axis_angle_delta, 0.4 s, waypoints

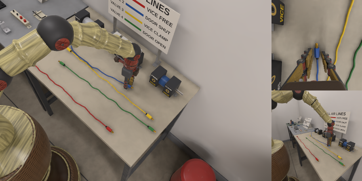R 551 -435 21, 0 1 -100, -98 20 0, 28. Base. Camera -144 -573 1115, 52 6 -85, 28 -95 10

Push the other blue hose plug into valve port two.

position: -0.1 0.1 0.0; rotation: 0.35 0.37 0.86 0.4; gripper: 0.0
base: 0.0 -0.1 0.0
